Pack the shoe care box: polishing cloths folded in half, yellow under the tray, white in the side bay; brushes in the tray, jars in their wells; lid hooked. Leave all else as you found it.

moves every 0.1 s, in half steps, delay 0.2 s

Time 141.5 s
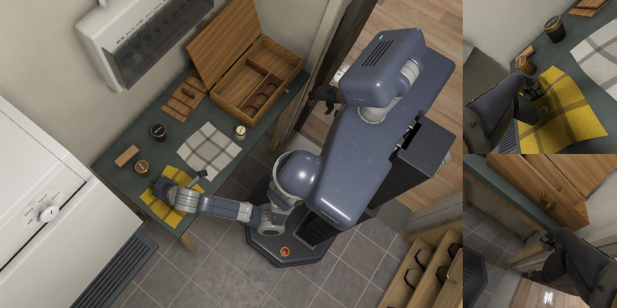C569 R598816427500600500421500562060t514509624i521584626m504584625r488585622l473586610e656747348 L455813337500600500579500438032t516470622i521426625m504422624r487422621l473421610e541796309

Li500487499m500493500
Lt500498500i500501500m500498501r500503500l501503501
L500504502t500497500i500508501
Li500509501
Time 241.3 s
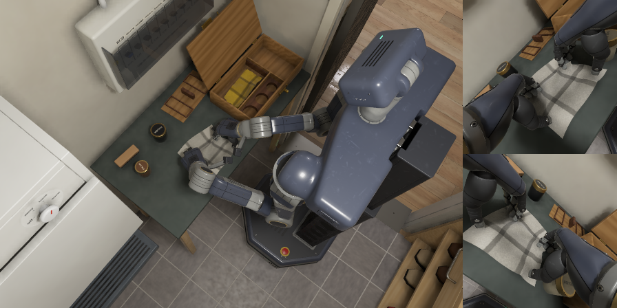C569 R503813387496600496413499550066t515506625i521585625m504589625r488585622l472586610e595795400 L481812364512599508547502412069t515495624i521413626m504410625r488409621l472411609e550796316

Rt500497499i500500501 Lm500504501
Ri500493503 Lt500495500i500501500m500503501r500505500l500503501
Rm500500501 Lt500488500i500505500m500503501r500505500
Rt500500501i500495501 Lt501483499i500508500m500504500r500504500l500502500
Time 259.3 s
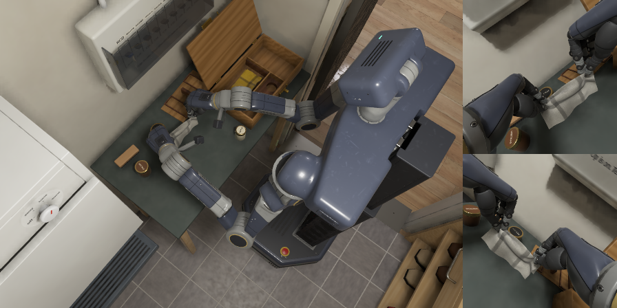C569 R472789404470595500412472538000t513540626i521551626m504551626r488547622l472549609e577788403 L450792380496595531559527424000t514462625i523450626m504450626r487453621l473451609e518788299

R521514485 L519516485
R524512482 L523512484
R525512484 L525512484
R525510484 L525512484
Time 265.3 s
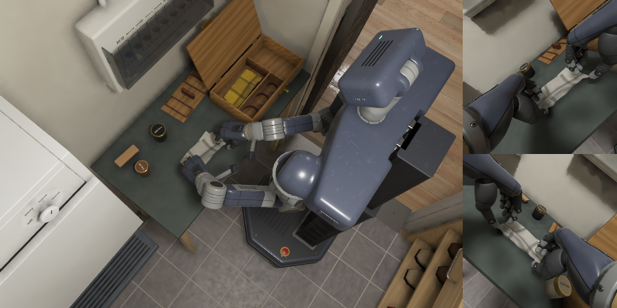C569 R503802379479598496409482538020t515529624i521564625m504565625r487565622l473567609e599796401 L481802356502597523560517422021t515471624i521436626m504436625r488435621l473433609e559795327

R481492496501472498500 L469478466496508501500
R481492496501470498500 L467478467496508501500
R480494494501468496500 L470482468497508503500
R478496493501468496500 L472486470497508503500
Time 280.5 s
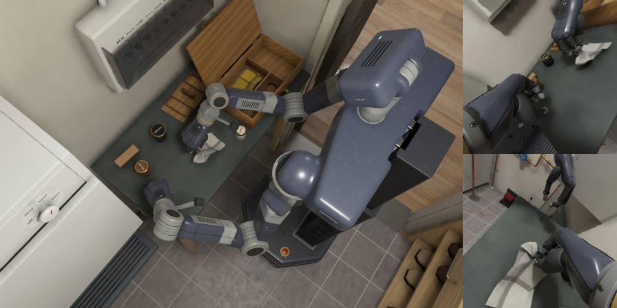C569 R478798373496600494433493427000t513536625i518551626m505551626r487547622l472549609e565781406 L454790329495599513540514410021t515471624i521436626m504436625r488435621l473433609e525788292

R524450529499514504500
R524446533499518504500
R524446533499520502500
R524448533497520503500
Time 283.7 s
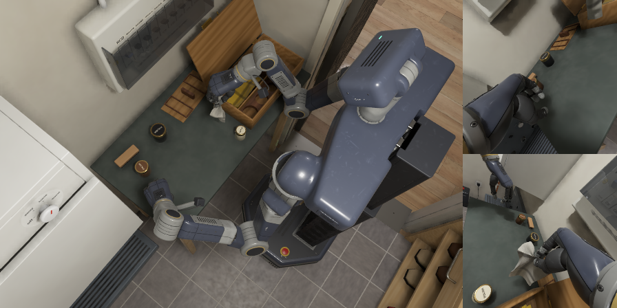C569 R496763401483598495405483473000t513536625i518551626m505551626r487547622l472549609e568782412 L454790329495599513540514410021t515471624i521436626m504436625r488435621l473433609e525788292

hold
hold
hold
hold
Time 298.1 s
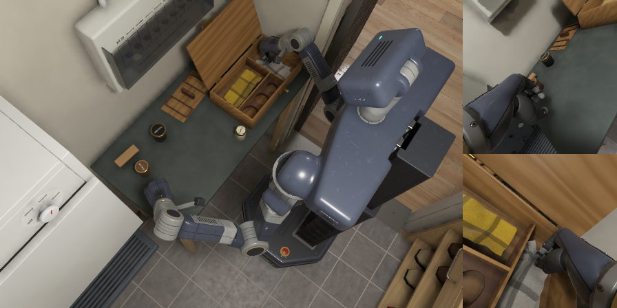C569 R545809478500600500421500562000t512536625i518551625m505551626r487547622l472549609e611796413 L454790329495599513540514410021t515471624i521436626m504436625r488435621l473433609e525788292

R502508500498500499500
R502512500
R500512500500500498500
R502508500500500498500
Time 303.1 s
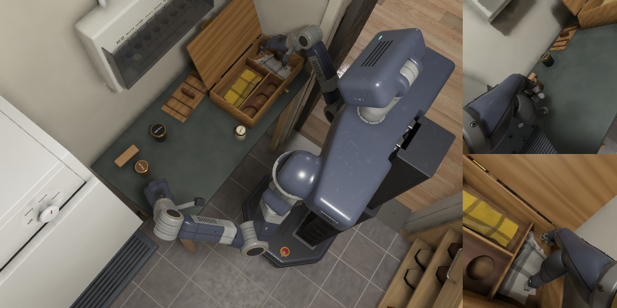C569 R552802473502600498421503562096t515488623i521606624m504606626r487606622l472603603e611796412 L454790329495599513540514410021t515471624i521436626m504436625r488435621l473433609e525788292

R504510499
hold
R502502500
hold
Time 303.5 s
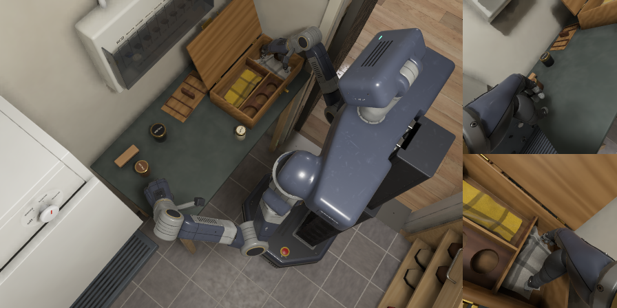C569 R553806472505600495421507562096t515488623i521606624m504606626r487606622l472603603e612796410 L454790329495599513540514410021t515471624i521436626m504436625r488435621l473433609e525788292

hold
R501506498
R503512497
R503516497
R503514497
R503514497
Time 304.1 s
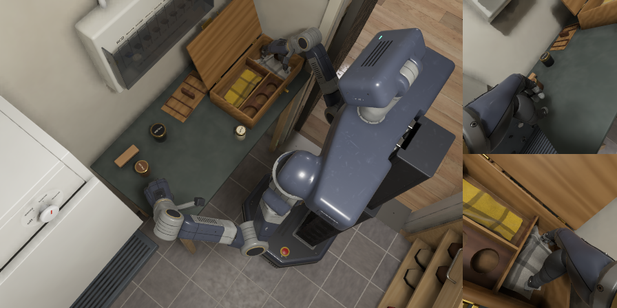C569 R553807472505600495421507562096t515488623i521606624m504606626r487606622l472603603e612797409 L454790329495599513540514410021t515471624i521436626m504436625r488435621l473433609e525788292

R503514497
hold
hold
R500504500
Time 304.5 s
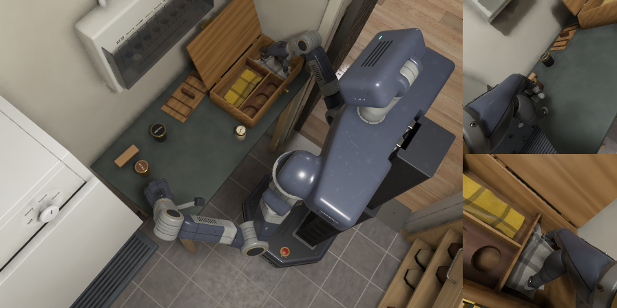C569 R554809471505600495421506562096t515488623i521606624m504607626r487607622l472603603e612797407 L454790329495599513540514410021t515471624i521436626m504436625r488435621l473433609e525788292

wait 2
R499504502m501499500
R497504503
R493502506
R489502507
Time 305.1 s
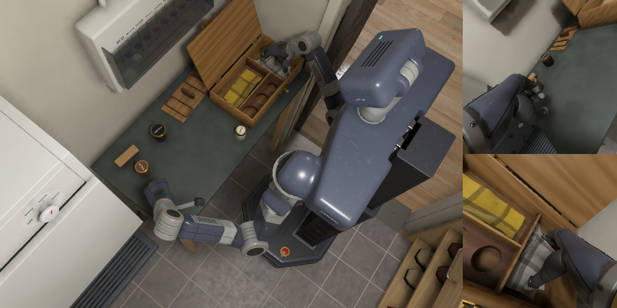C569 R554810471504600496421506562096t515488623i521606624m504606625r487607622l472603603e612797407 L454790329495599513540514410021t515471624i521436626m504436625r488435621l473433609e525788292

R490502509
R490502509
R490502509m499501500
R490504509
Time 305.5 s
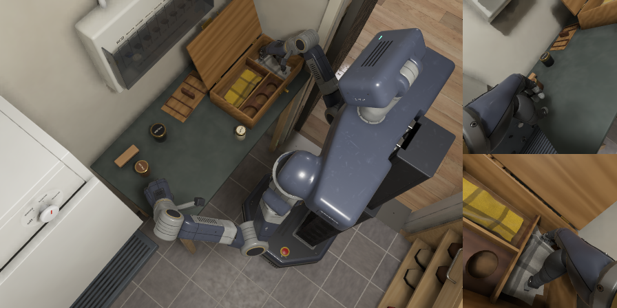C569 R552809473504600495421506562096t515488623i521606624m505605625r487607622l472603603e612796409 L454790329495599513540514410021t515471624i521436626m504436625r488435621l473433609e525788292

R492502508
R493502506
R495504503m500501500
R497502503
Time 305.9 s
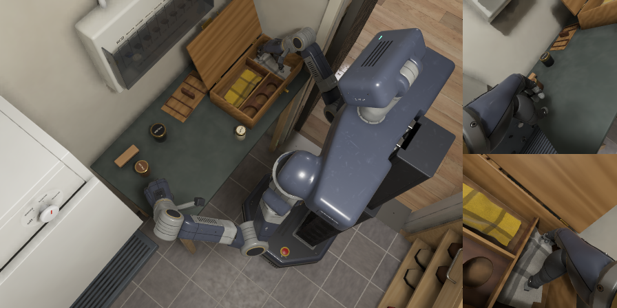C569 R549810475504600495421506562096t515488623i521606624m504606625r487607622l472603603e611796412 L454790329495599513540514410021t515471624i521436626m504436625r488435621l473433609e525788292

R499502502
hold
hold
hold
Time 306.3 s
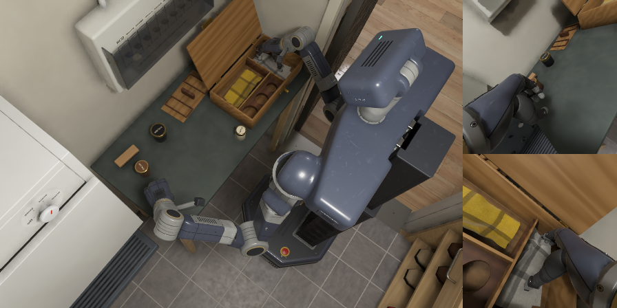C569 R548810476504600495421506562096t515488623i521606624m504606625r487607622l472603603e611796413 L454790329495599513540514410021t515471624i521436626m504436625r488435621l473433609e525788292

R502492500m500501499
R501482498
R503470497502500501500
R505464495505500505500m500500501
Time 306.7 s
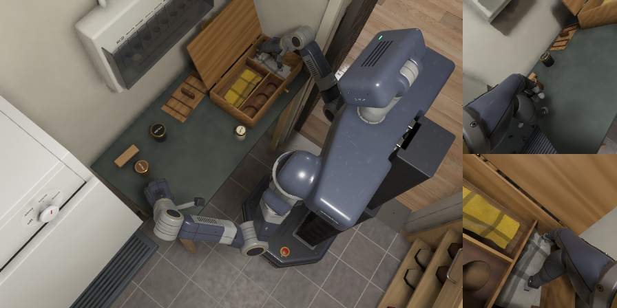C569 R548808476505600495421506562096t515488623i521606624m504607625r487607622l472603603e610796414 L454790329495599513540514410021t515471624i521436626m504436625r488435621l473433609e525788292

R506464492506500509500
R506468490508500508500
R506476490506500507500m500499500
R504484493503500505500
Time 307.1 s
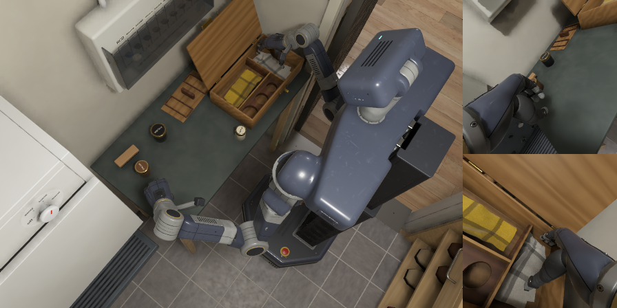C569 R549800474500600500421500562096t515488623i521606624m504607625r487607622l472603603e610796414 L454790329495599513540514410021t515471624i521436626m504436625r488435621l473433609e525788292

R505492497
hold
hold
hold
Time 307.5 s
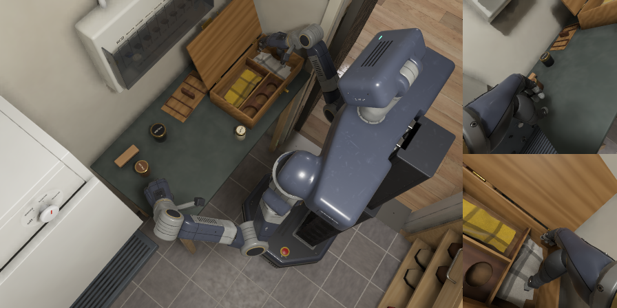C569 R549797473497600502421497562096t515488623i521606624m504606625r487607622l472603603e611796413 L454790329495599513540514410021t515471624i521436626m504436625r488435621l473433609e525788292

R502502500506498499500
R502502500511494495500
R504504501517490494500
R505506503519488493500
R507506504521488493500
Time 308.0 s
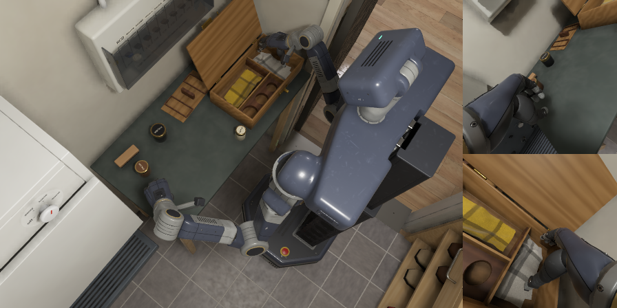C569 R550797474499600506420496560096t515488623i521606624m504606625r487607622l472603603e611796412 L454790329495599513540514410021t515471624i521436626m504436625r488435621l473433609e525788292

R509508504520488491500
R512512505521488493500
R512516505521488495500
R515524505519488495500
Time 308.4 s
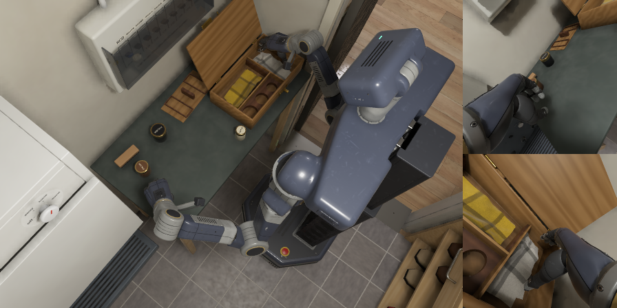C569 R551798475504598521415492551096t515488623i521606624m504606625r487607622l472603603e612797407 L454790329495599513540514410021t515471624i521436626m504436625r488435621l473433609e525788292

R519532504518488496500
R519530504514492497500
R513522501508494498500
R506512501504496499500
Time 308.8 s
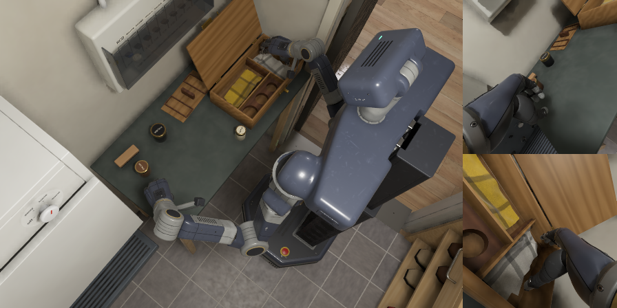C569 R555804477505593536410489541096t515488623i521606624m504606625r488607622l472603603e615796394 L454790329495599513540514410021t515471624i521436626m504436625r488435621l473433609e525788292

hold
hold
hold
R502506500
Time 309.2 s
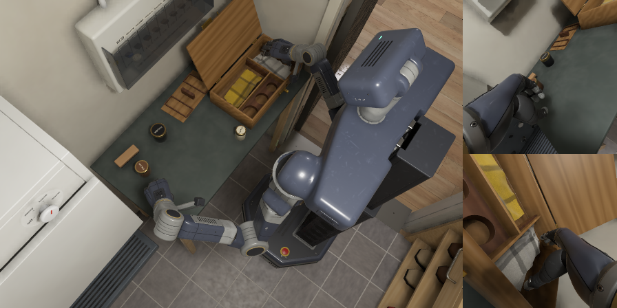C569 R556805477505592539409488539096t515488623i521606624m504606625r487607622l472603603e615796393 L454790329495599513540514410021t515471624i521436626m504436625r488435621l473433609e525788292

R500512502
R500516502
R502516501
R502514501
R502512501500500502500
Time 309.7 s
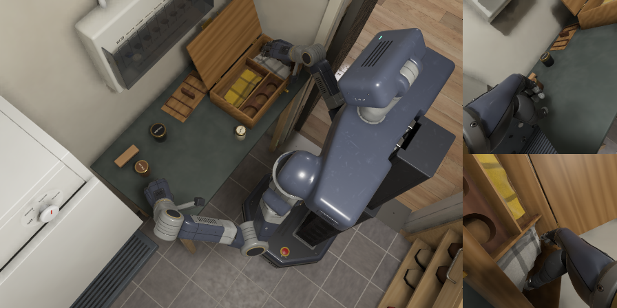C569 R556808477505592539409488539096t515488623i521606624m504606625r488607622l472603603e615796391 L454790329495599513540514410021t515471624i521436626m504436625r488435621l473433609e525788292

R502510501
hold
R500502500
hold
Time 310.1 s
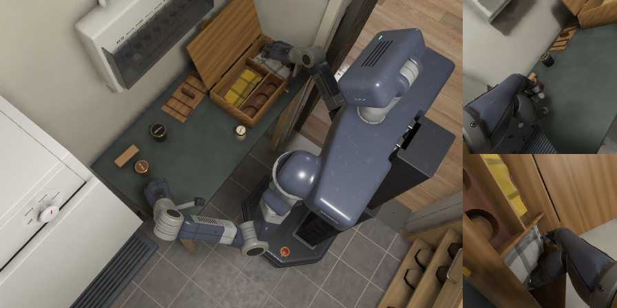C569 R556810478504592539409488539096t515488623i521606624m504606625r488607622l472603603e615796390 L454790329495599513540514410021t515471624i521436626m504436625r488435621l473433609e525788292

hold
R503502497
R505502495
R508502492
R510502491t501500500
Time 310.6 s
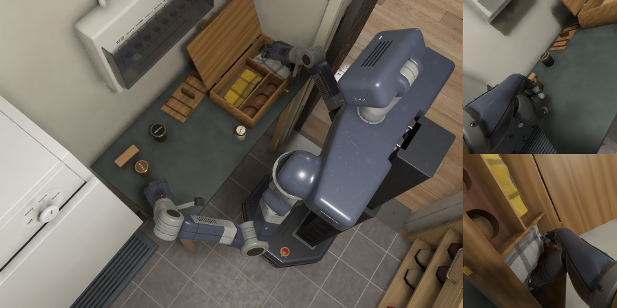C569 R556810477504592539409488539096t515488623i521606624m504606625r488607622l472603603e615796390 L454790329495599513540514410021t515471624i521436626m504436625r488435621l473433609e525788292

R510502491
R510502491
R508502492t501499500
R508502492
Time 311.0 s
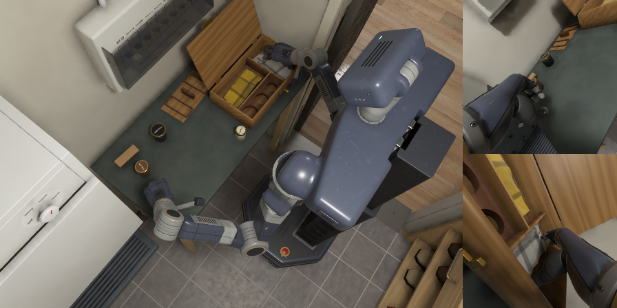C569 R558809476504592539409488539096t515488623i521606624m504606625r488607622l472603603e616795388 L454790329495599513540514410021t515471624i521436626m504436625r488435621l473433609e525788292

R506502492
R505502495
hold
hold
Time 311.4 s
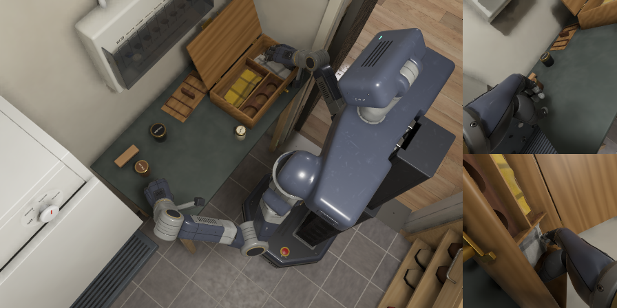C569 R559809474504592539409488539096t515487623i521606624m504606625r488607622l472603603e616795385 L454790329495599513540514410021t515471624i521436626m504436625r488435621l473433609e525788292

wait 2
R502492500
R500478500
R497464503494500501500
R494456501489500505500
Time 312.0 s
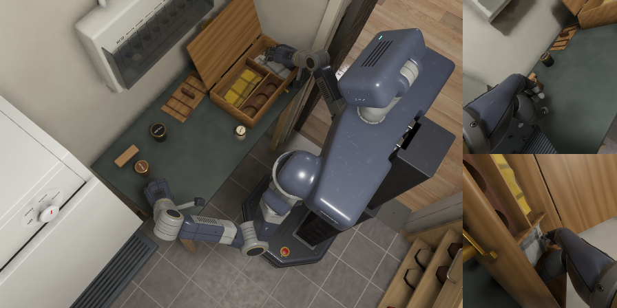C569 R559808474504592539409488539096t516487623i521606624m504606625r488607622l472603603e616795386 L454790329495599513540514410021t515471624i521436626m504436625r488435621l473433609e525788292

R487454499485500508500
R482456494483500508500t499500500
R479462489483498506500
R478470487485498506500
